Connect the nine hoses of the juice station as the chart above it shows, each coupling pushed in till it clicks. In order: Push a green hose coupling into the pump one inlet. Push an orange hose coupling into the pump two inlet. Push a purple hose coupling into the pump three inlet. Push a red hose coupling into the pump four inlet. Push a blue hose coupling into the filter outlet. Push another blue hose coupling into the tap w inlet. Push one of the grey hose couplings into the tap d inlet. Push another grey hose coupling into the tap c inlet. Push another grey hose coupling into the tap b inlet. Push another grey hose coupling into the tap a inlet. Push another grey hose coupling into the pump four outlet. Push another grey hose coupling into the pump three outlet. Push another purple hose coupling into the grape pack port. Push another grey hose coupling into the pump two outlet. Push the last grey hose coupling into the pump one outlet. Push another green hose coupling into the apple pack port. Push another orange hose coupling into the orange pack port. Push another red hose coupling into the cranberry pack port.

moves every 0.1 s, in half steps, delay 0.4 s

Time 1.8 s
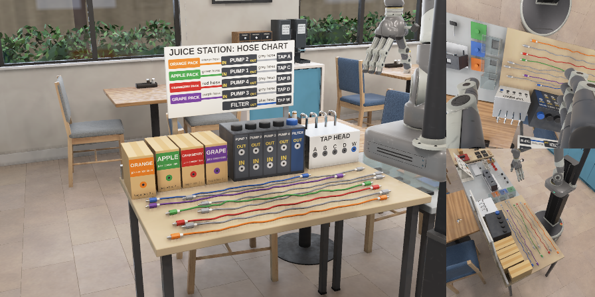C517 R652561693500600500414500448152t500408676i530590678m500590678r470590678e650467598

hold
B500500504
B500500514
B500500527
B500500540
R496500500 B500500551
B500500560
B500500567
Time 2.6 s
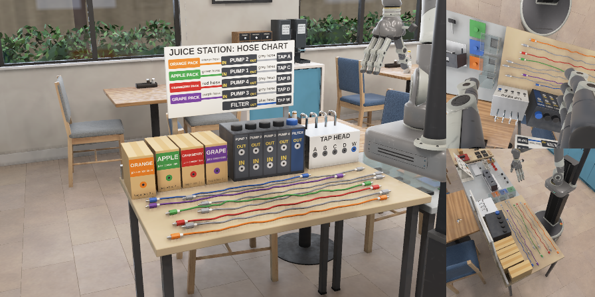C517 R646561693500600500417500445152t500408676i530590678m500590678r470590678e648467598

B500500572
B500500574
B500500573
B500500569
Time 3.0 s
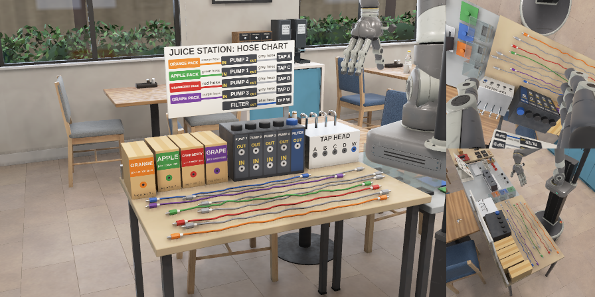C517 R623561690500600500428500431152t500408676i530590678m500590678r470590678e642467596

B500500562
B500500554
B500500545
B500500533
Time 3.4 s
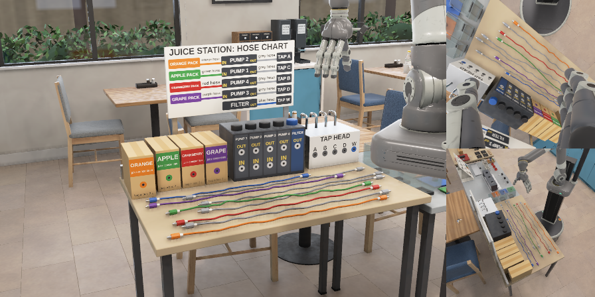C517 R598561681500600500443500418152t500408676i530590678m500590678r470590678e636467594

R502500500 B500500519
B502500506
R504500502 B509500500
B521500499
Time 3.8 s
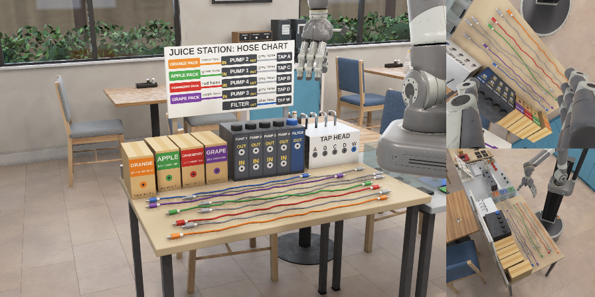C517 R579561671500600500457500410152t500408676i530590678m500590678r470590678e631467590

B534500500
B545500500
B553500500
B558500500
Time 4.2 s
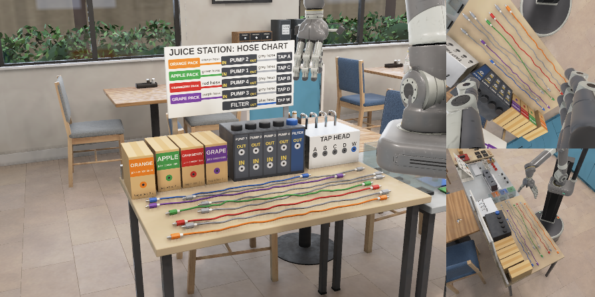C517 R577561671500600500458500409152t500408676i530590678m500590678r470590678e629467590

B561500500
B560500500
B557500500
B550500500
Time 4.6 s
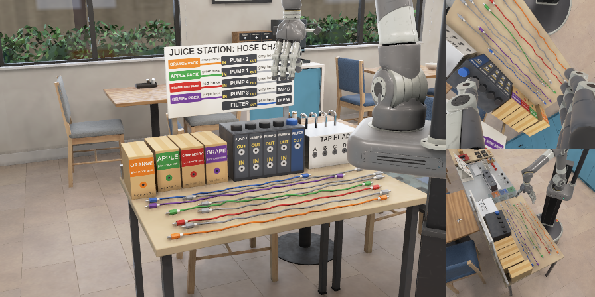C517 R554561681500600500458500409152t500408676i530590678m500590678r470590678e606467601

B541500500
B529500500
B516500500
B505500498
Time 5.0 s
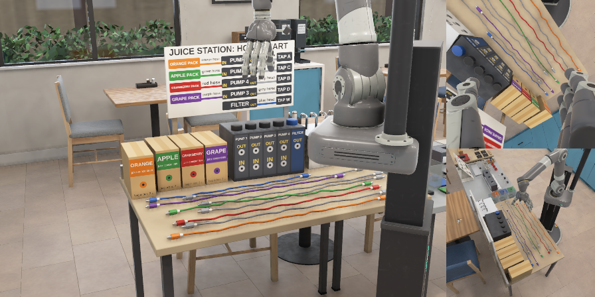C517 R531561692500600500458500409152t500408676i530590678m500590678r470590678e583467611

B500500491
B499500480
B500500469
R500500502 B500500459
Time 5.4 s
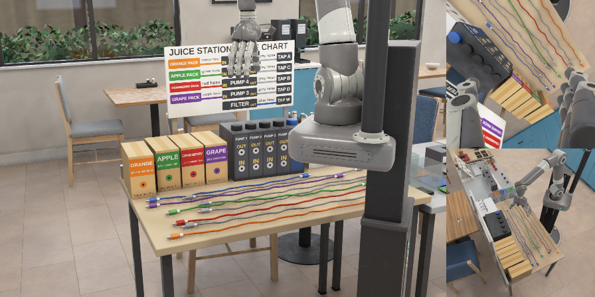C517 R524561695500600500458500409152t500408676i530590678m500590678r470590678e576467615

B500500449
B500500441
R502500502 B500500435
B500500429
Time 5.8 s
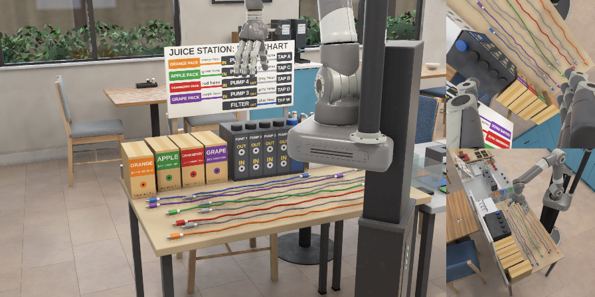C517 R531561700500600500452500412152t500408676i530590678m500590678r470590678e577467616

R502500500 B500500426
B500500423
B500500422
B500500423
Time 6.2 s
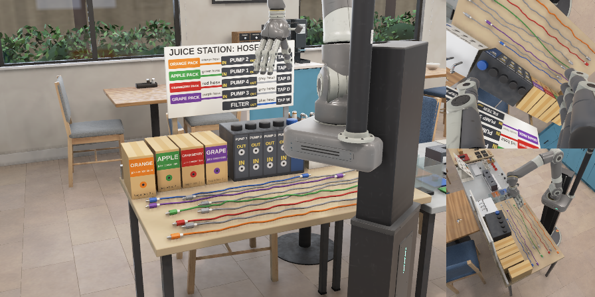C517 R554561711500600500437500423152t500408676i530590678m500590678r470590678e583467619

B500500426
B500500430
B500500436
B500500442
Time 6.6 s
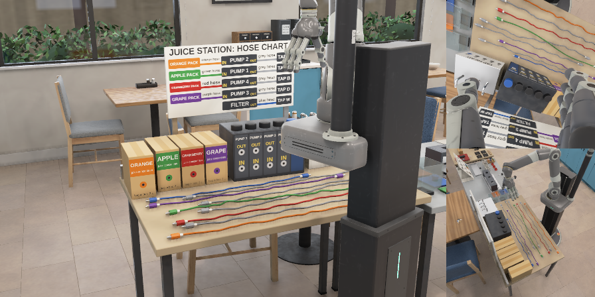C517 R588561718500600500418500442152t500408676i530590678m500590678r470590678e592467622

B500500450
R498500500 B500500459
B500500469
B500500480
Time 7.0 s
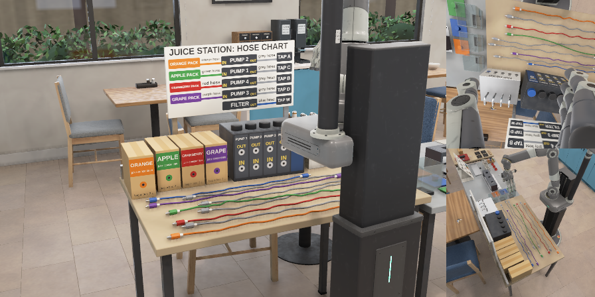C517 R614561717500600500408500460152t500408676i530590678m500590678r470590678e600467623

R498500500 B500500491
hold
hold
hold
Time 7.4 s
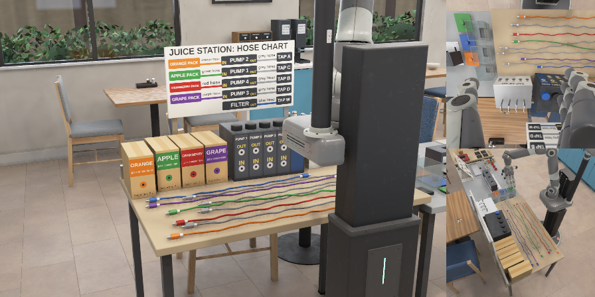C517 R627561715500600500405500469152t500408676i530590678m500590678r470590678e603467623

hold
R500498500
R500488500e500488500
R500472500e500470500
R500456500e500458500
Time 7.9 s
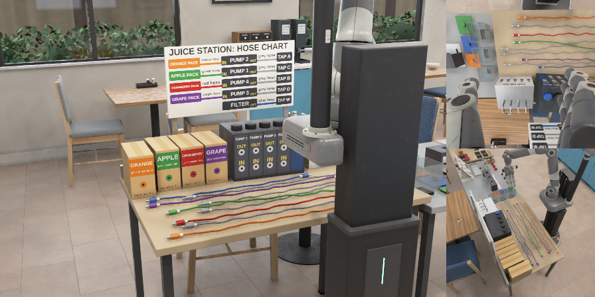C517 R627561715500600500405500470152t500408676i530590678m500590678r470590678e603467623

R500448500e498456498
R500448500e498458498
R500458500e500460500
R502460500e502460500
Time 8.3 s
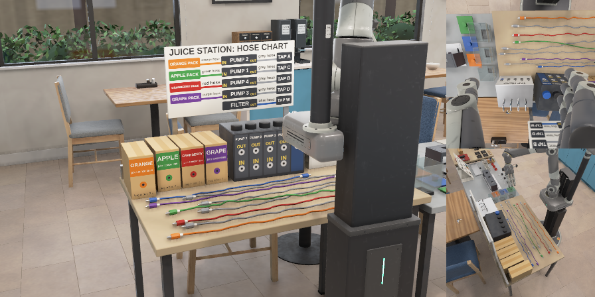C517 R627556715500600500405500469152t500408676i530590678m500590678r470590678e603464622

R502460500e500460500
R500462500e500460500
R498470500e502460502
R500486500e502472502
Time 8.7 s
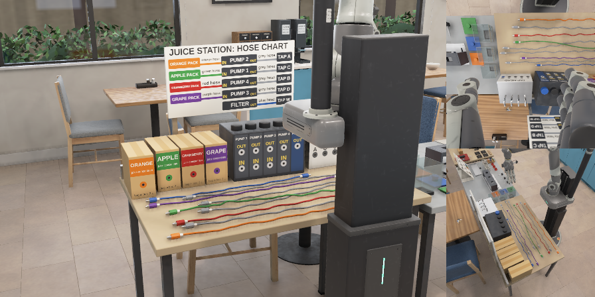C517 R627546715500600500405500469152t500408676i530590678m500590678r470590678e603454622

hold
hold
hold
hold
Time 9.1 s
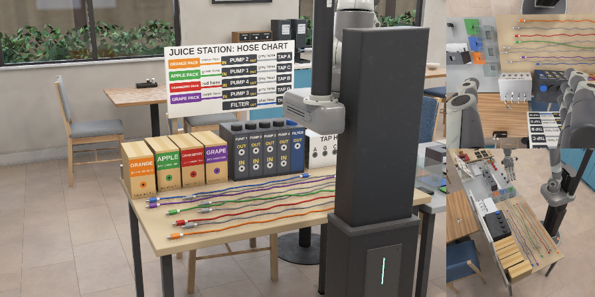C517 R627538715500600500405500469152t500408676i530590678m500590678r470590678e603445622

hold
Ri500504498r500504498
Ri500515493r500515493
Ri500524487r500524487
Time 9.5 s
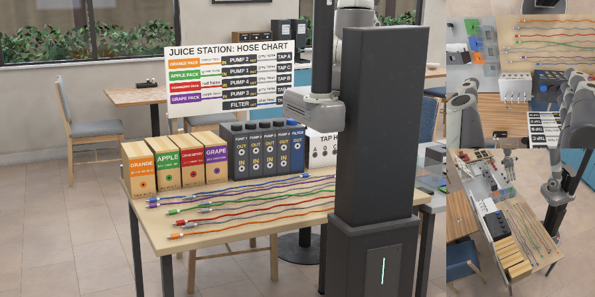C517 R627539715500600500405500469152t500408676i530590678m500590678r470590678e603444623

Ri500527483r500527483
Ri500520485r500520485
hold
hold
hold
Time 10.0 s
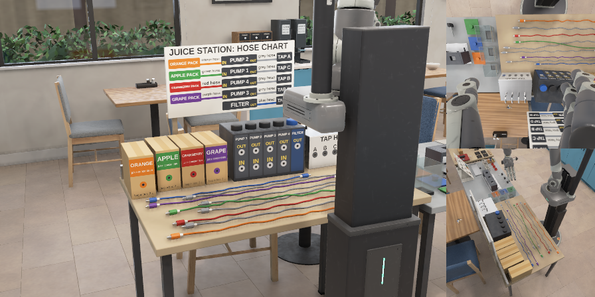C517 R627539715500600500405500469152t500408676i530609669m500590678r470609669e603444623

R496508500500498500500t500503500m500498500
R492520499502496500500t500511500m500489500
R486538503502492502500t500512500m500488500
R479554507502490502500t500510499m500490499
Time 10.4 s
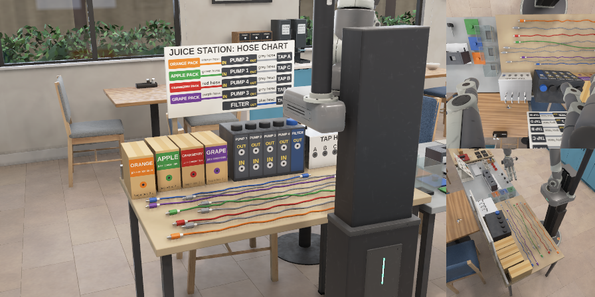C517 R627539715500600500405500469152t500407676i530624657m500590678r470624657e603444623

R473576508504486502500t500508499m500490499
R468590506506482504500t500507500m500489500
R466598504506480504500t500507500m500488500
R468600504506480504500t500507500m500488500
